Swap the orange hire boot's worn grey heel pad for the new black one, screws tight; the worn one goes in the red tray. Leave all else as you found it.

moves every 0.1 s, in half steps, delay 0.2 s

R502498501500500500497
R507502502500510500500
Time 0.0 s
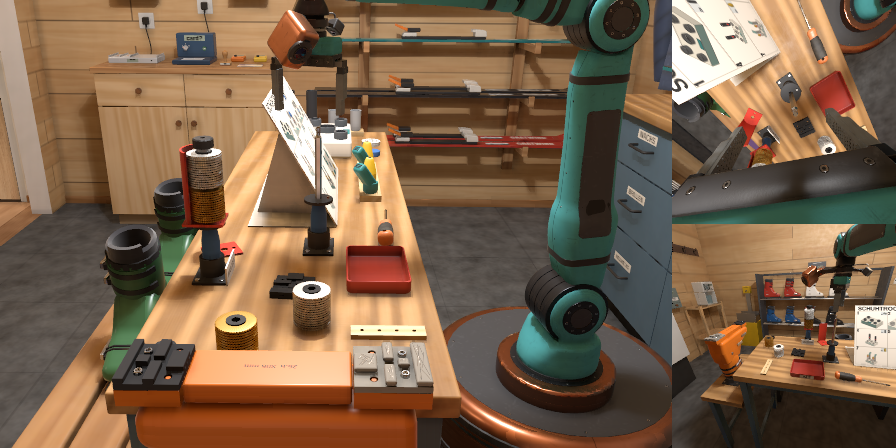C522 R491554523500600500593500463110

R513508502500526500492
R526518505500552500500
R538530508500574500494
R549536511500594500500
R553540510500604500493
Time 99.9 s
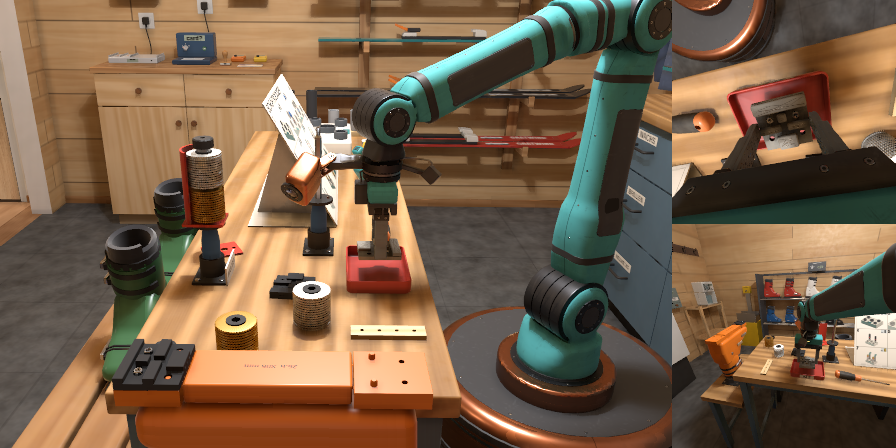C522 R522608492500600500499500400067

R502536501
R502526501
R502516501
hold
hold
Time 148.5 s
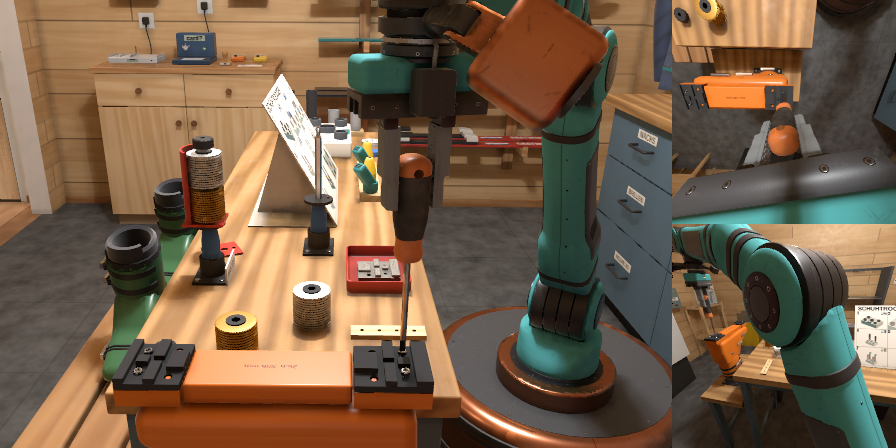C522 R519545376500600497599500513031

R503502503502636499500
R501502504501638498500
R503502503501638498500
R502502501503638497500
R504502501503636497500
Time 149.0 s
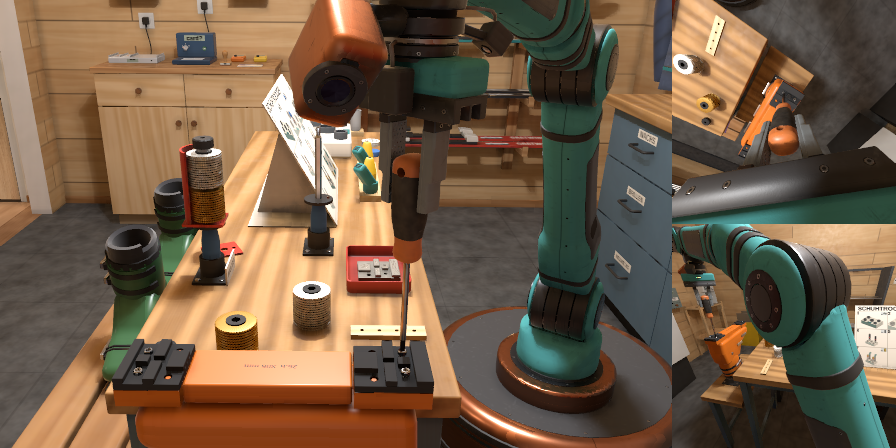C522 R519545377498600498562499421031

R504500501501636498500
R505500503501636498500
R507500502502638499500
R506500500501638498500
R506500500501638498500
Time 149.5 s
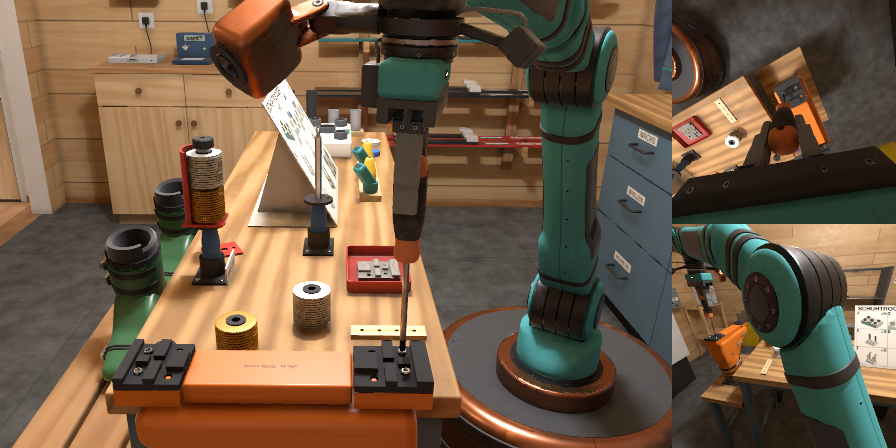C522 R519545377498600500464499407031

R504500501499632498500
R504494501499596498500
R504486501499546498500
R502486501499474498500
R502488501500418500500
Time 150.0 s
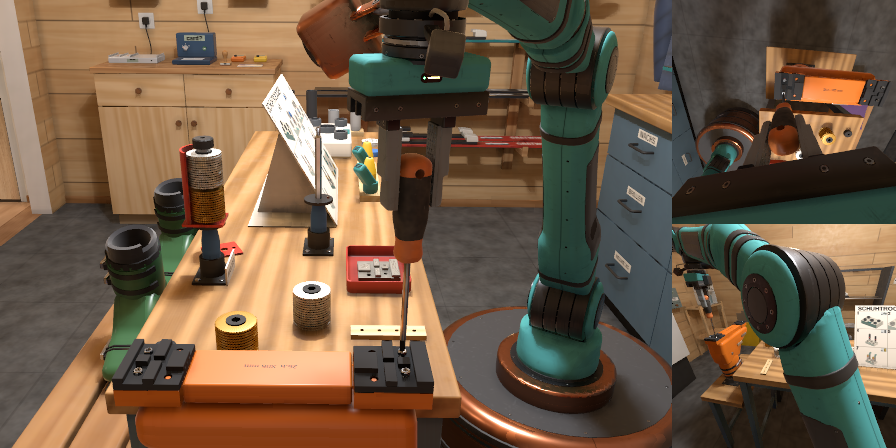C522 R519545377499600501403500477031

R501494502500382500500
R502498499499370502500
R502498499498366501500
R502498501499366502500
R502496501499366502500
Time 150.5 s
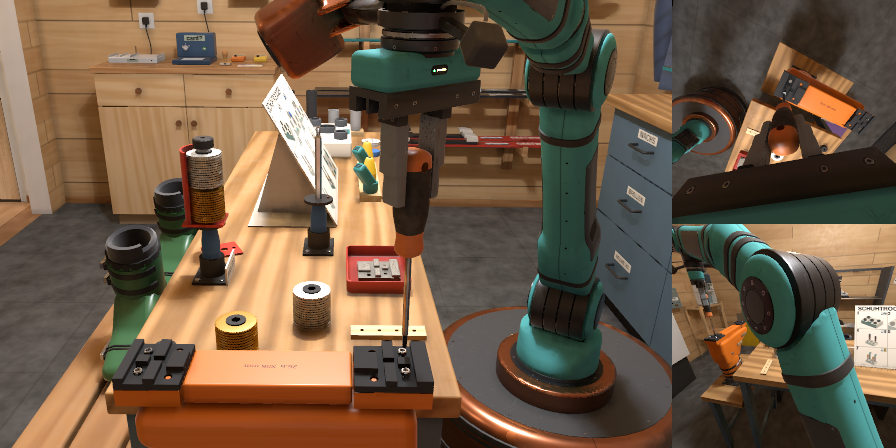C522 R519544377500600501428501431031

R502498501498366501500
R502496501498366501500
R502496499498364501500
R502496499498364501500
R504496499498366501500
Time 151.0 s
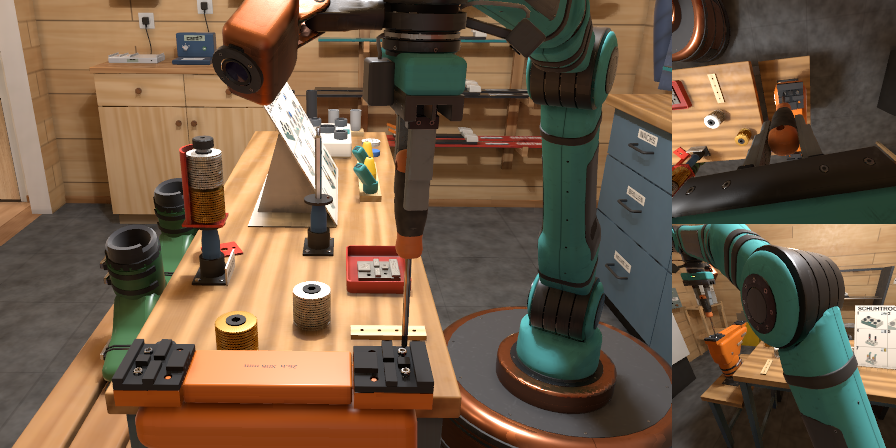C522 R519544377499600500521500402031

R504498499500366500500
R504496501500366500500
R504496501500366500500
R503496503499366498500
R503496503499366498500
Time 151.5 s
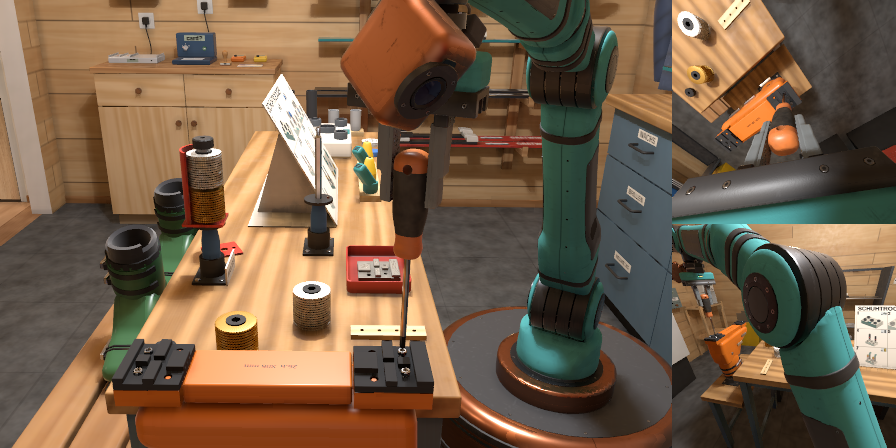C522 R519544376499600498594501467031

R503498503500364500500
R503498503500366500500
R505496503500366500500
R505496503502366499500
R502496501502366501500
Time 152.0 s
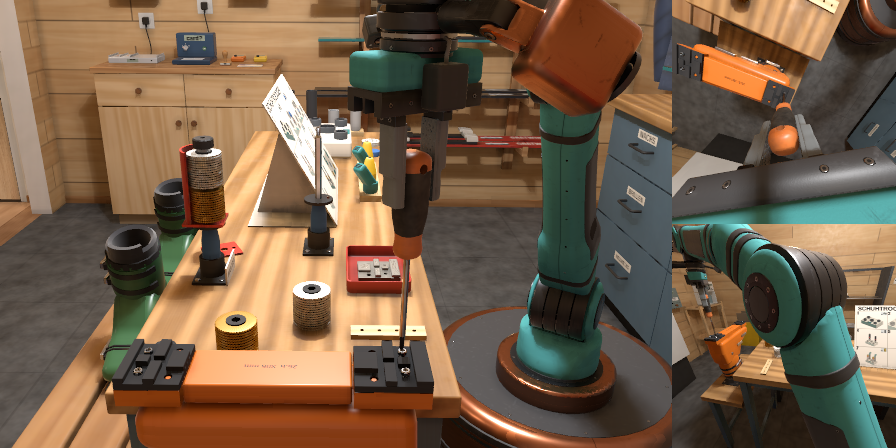C522 R519544376501600498577501563031

R502498501501378502500
R502498501501398502500
R502502501500434500500
R504508501
R504508501502490499500
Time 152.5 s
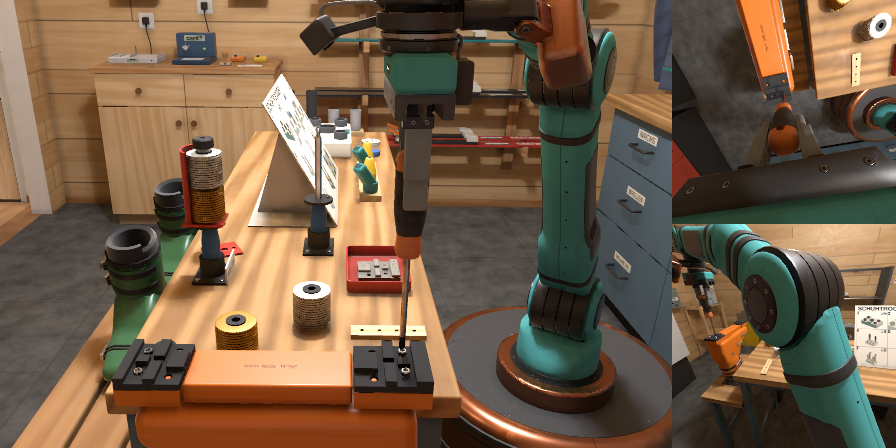C522 R519544377502600499493501600031

R504504501
hold
hold
R501502502500546500500
R500502500500592500500
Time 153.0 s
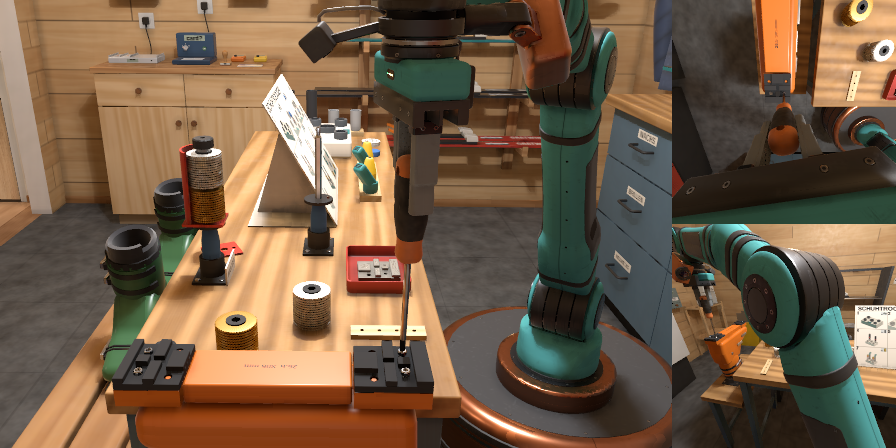C522 R520545377501600500479501598031

R498502501500630500500
R498502501500638500500
R501502502500638500500
R501502502500638500500
R501502502500638500500
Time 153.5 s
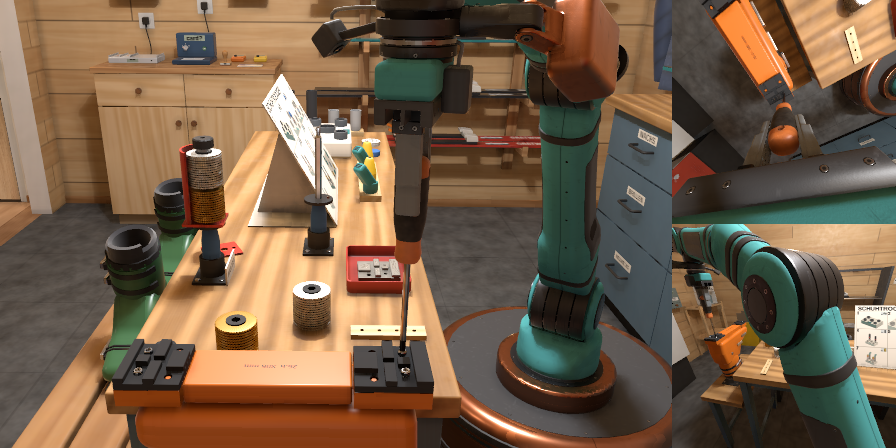C522 R519545376502600499540500591031

R501502502502638499500
R501502502502638499500
R501500502502638499500
R501500504500638500500
R501500504500638500500
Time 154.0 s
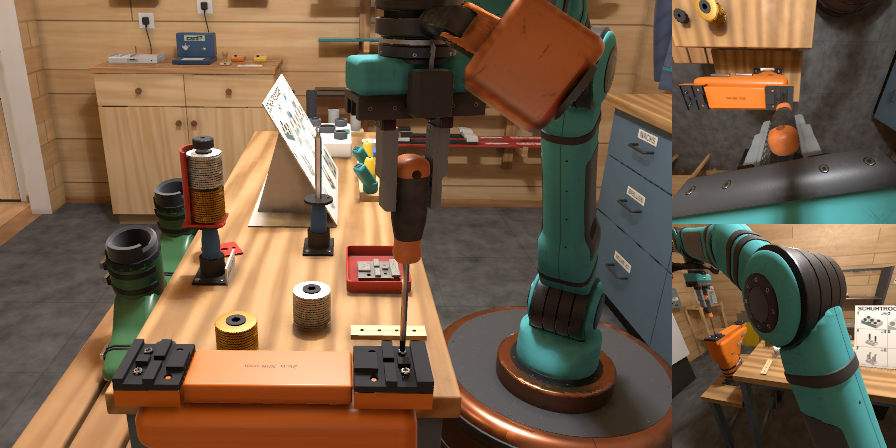C522 R519545376500600498599500512031

R503500503500638500500
R503500503502638499500
R503500503502636499500
R503500503502636499500
R505500503500636500500
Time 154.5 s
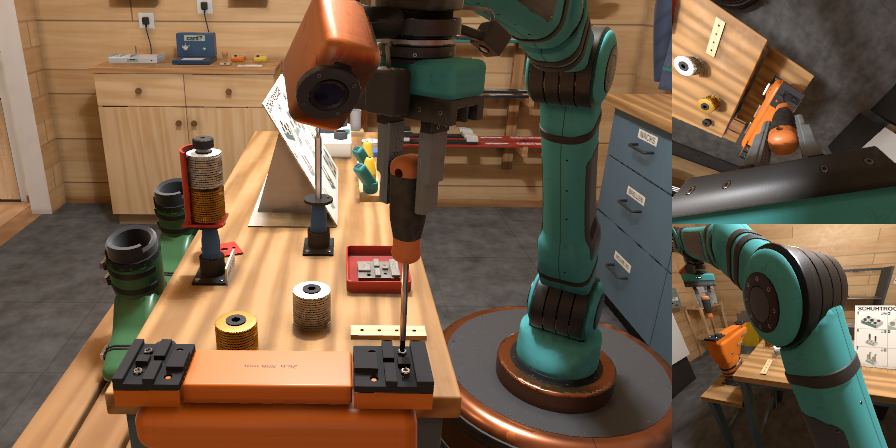C522 R518545377499600498561499421031

R505500503502638499500
R505500503502638499500
R504500501502638499500
R505500503500636500500
R505500503500636500500
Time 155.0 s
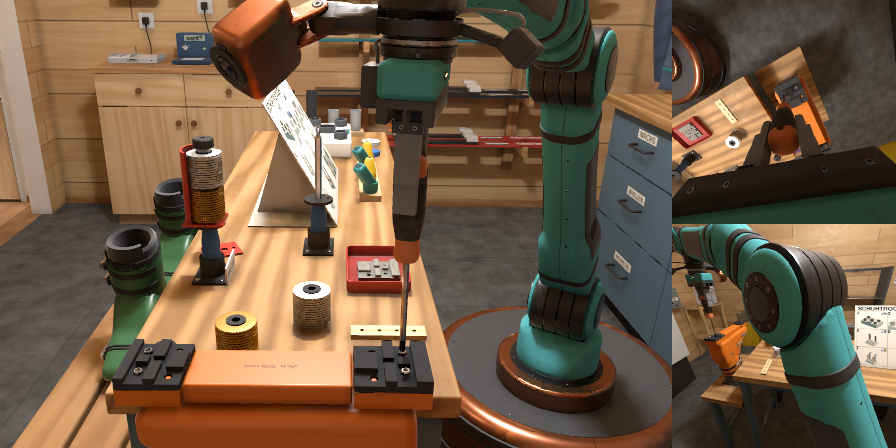C522 R519545377499600500464500407031

R505500503500632500500
R502496499502596499500
R502490499502546499500
R500488500500476500500
R501486502498418501500
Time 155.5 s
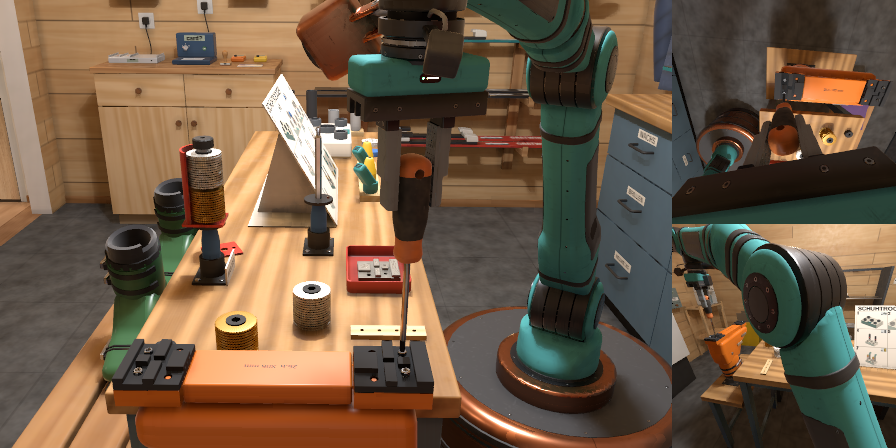C522 R519545377500600501403500478031

R501490502498382501500
R501494502501368502500
R502498499499366502500
R502498499499366502500
R502498499498366501500
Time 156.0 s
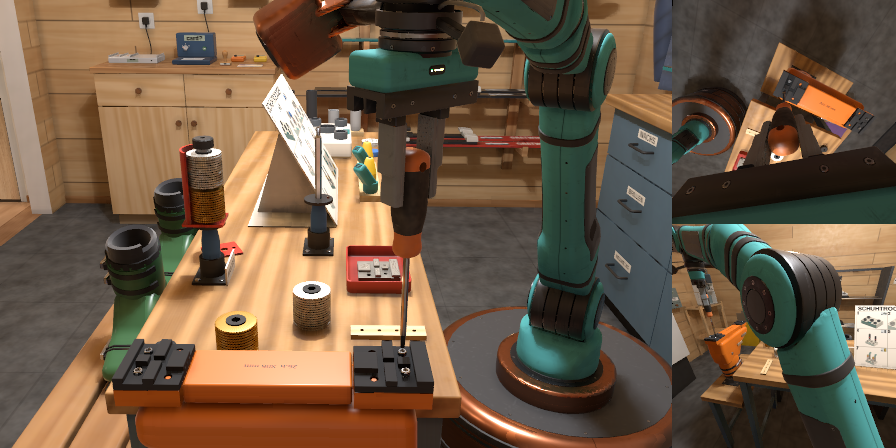C522 R519544377500600501427501431031

R502498499498366501500
R502496501498364501500
R502496501498364501500
R502496501498366501500
R504498501498366501500
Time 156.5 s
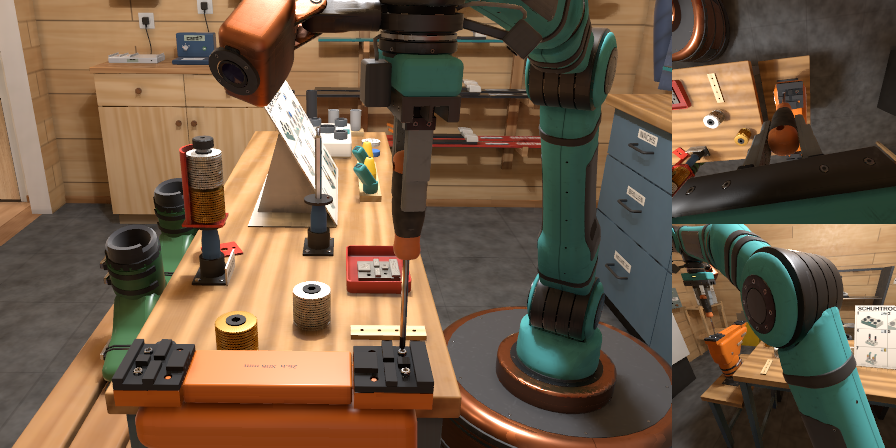C522 R518544377499600500521500402031

R504496501500366500500
R506494500500366500500
R504494501500366500500
R504496501499366498500
R504496501499366498500
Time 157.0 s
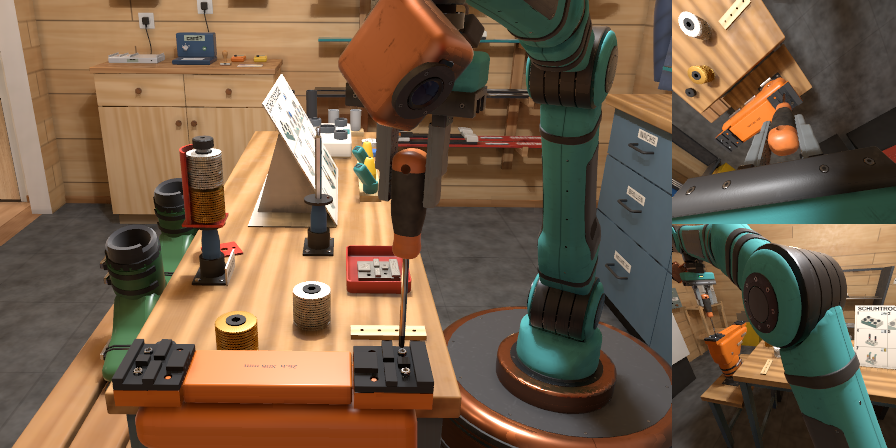C522 R519544377499600499594501467031

R504498501500366500500
R504498501500366500500
R505498503500364500500
R503496503502364499500
R503498503502366501500
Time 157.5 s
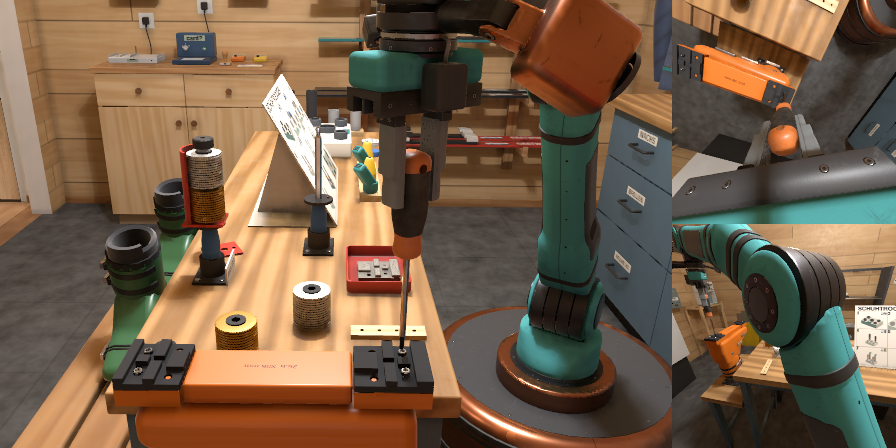C522 R519544376501600498578501563031

R503498503501380502500
R503498503500398500500
R503502503500434500500
R502508501
hold
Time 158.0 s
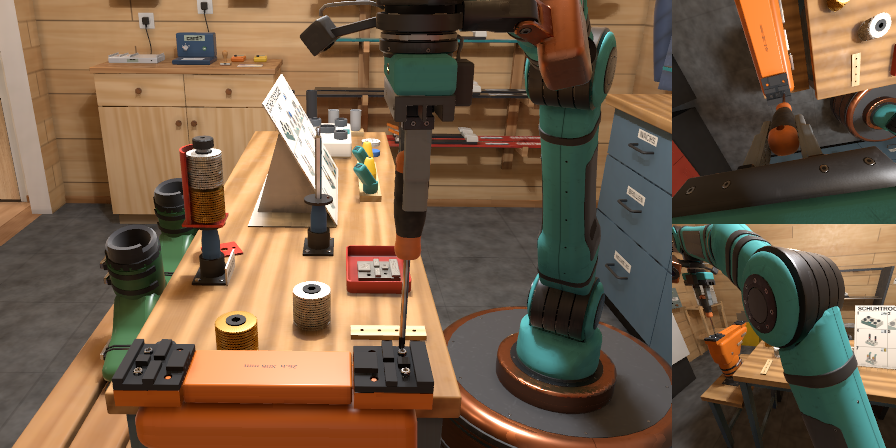C522 R519544377502600499494501600031

R502504501
hold
hold
R502500499502544499500
R502500499502590499500
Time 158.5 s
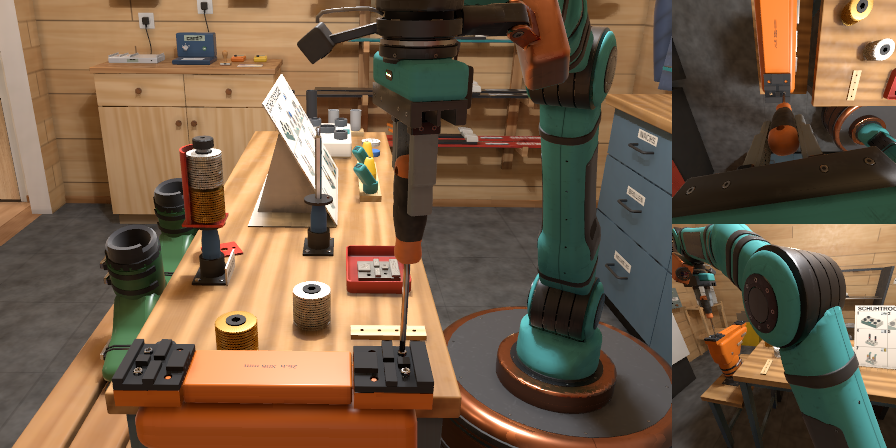C522 R519546377502600499480501598031

R501500498502628499500
R502498499500636500500
R500500500500638500500
R500500500500638500500
R501500502500638500500
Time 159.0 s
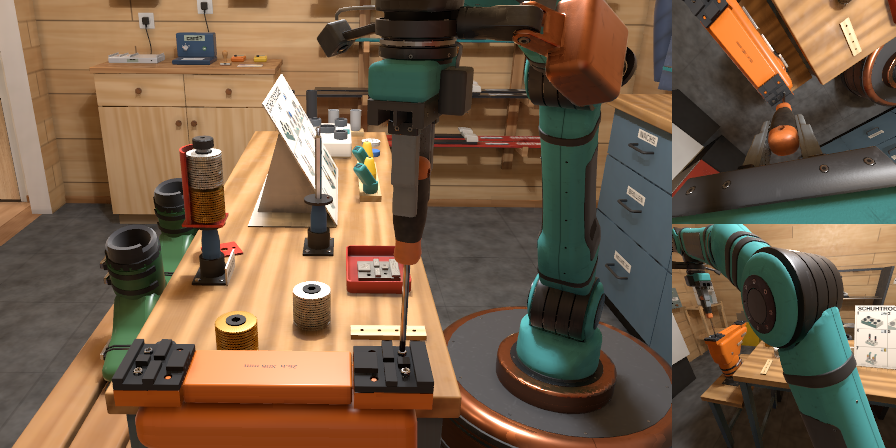C522 R519546376502600499549500587031

R501500502500638500500
R501500502500638500500
R501500502500638500500
R501500502501638502500
R501500502501636502500
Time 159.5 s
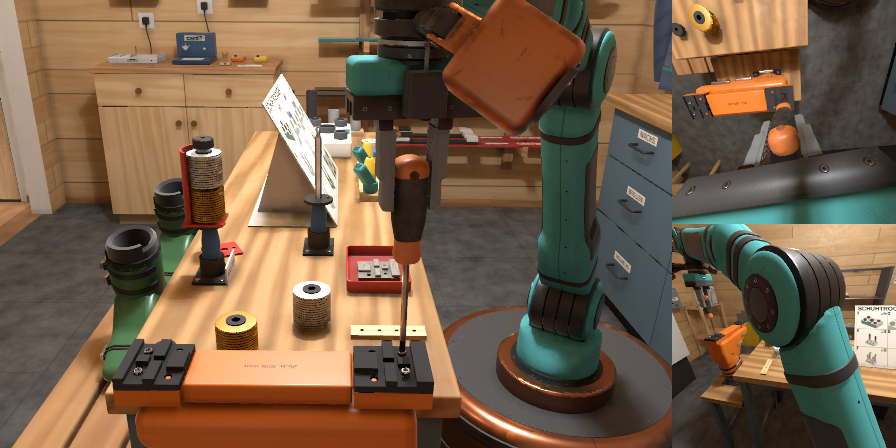C522 R519546376501600498600499502031

R503500503501636502500
R501500504500636500500
R503500503500638500500
R503500503500638500500
R504500501502638501500
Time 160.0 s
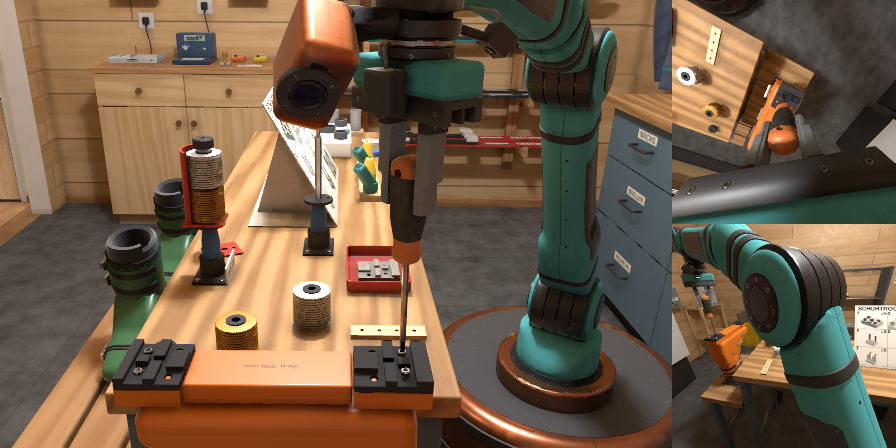C522 R518546377499600499553499415031

R504500501502638501500
R505500503500638500500
R505500503500636500500
R505500503500636500500
R506500500500636500500
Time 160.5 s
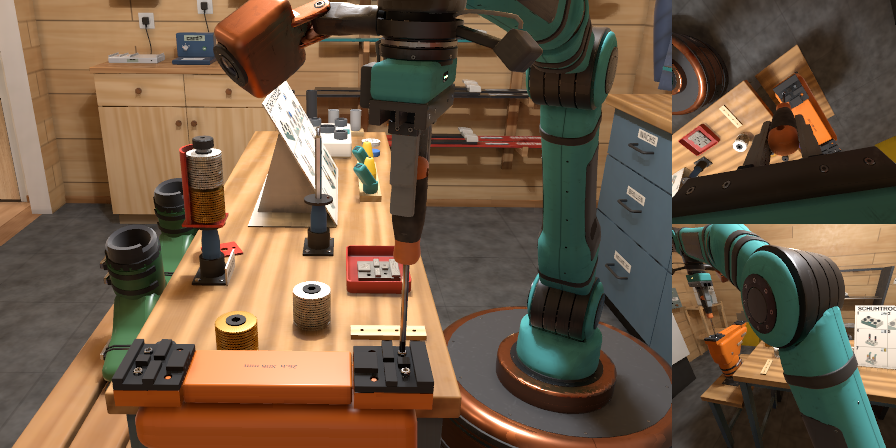C522 R519546377499600500454500411031

R506498500500632500500
R504492501500596500500
R502484499499548498500
R500484500499476498500
R501486502500418500500
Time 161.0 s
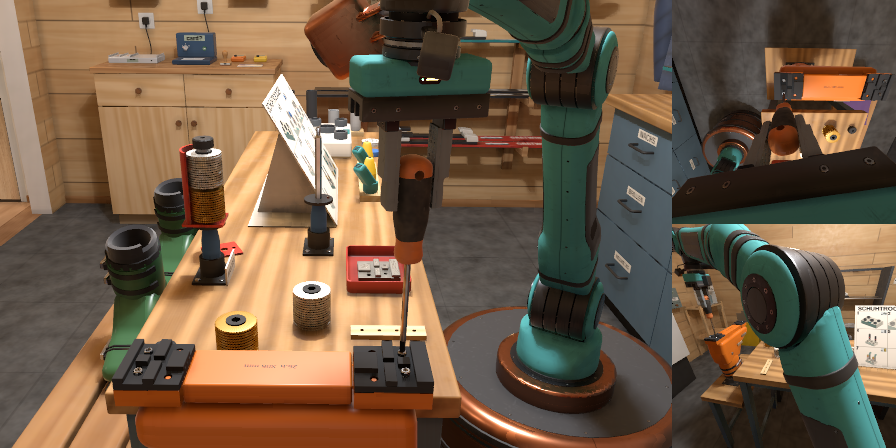C522 R519545377500600502402500481031

R501494502500380500500
R500496500499368502500
R500496500499366502500
R501496502499366502500
R502496501498366501500
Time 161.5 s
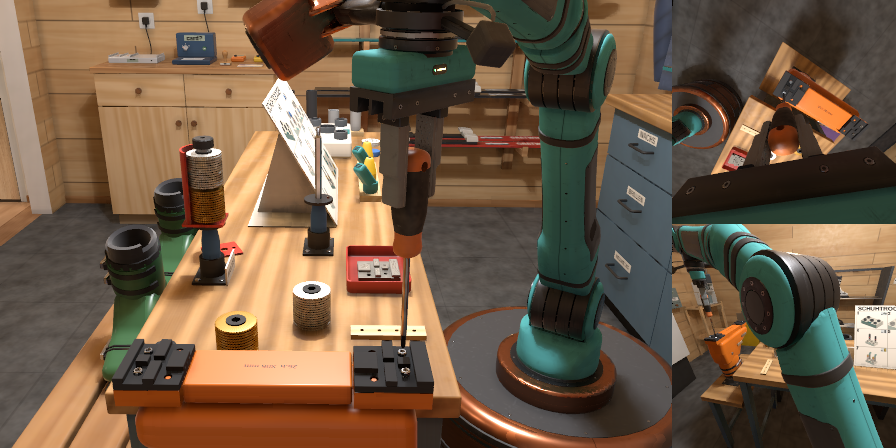C522 R519544377500600501435501424031

R502498499498366501500
R502498499498366501500
R502498499498366501500
R502498499498366501500
R504498501498364501500
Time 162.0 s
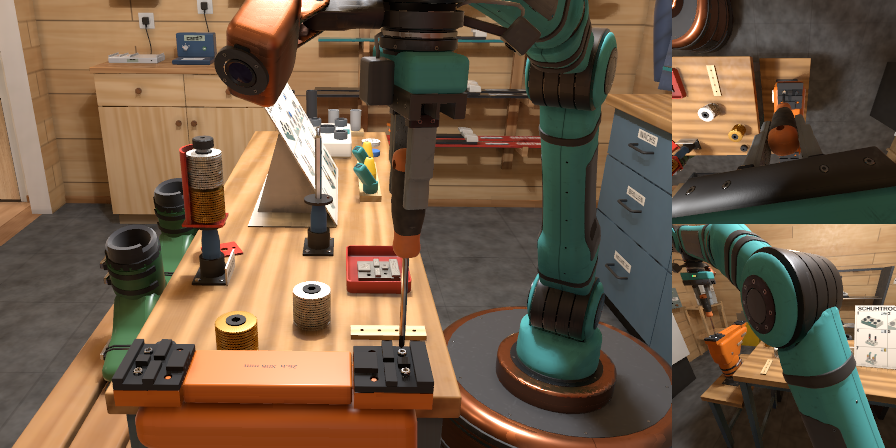C522 R518544377499600500531500405031

R504498501500364500500
R506496500500364500500
R504496501500366500500
R504498501499366498500
R505498503500366500500
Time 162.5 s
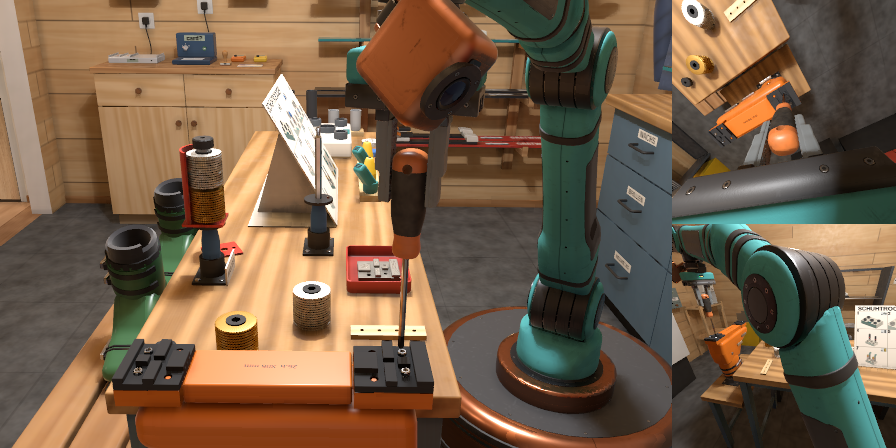C522 R518544376499600498597501477031

R505498503500366500500
R505496503500366500500
R505496503502366499500
R505496503502366499500
R505498503502368499500
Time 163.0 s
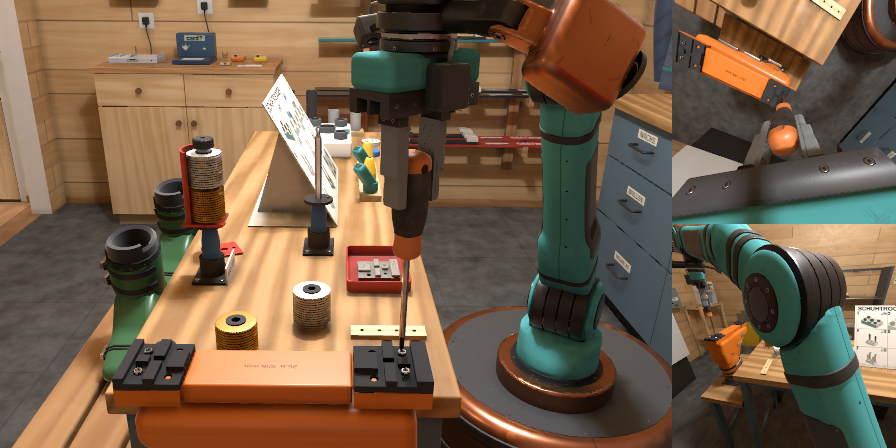C522 R519544376501600498571501571031

R505496503500380500500
R503496503500398500500
R503502503501432502500
R502510501
R502510501
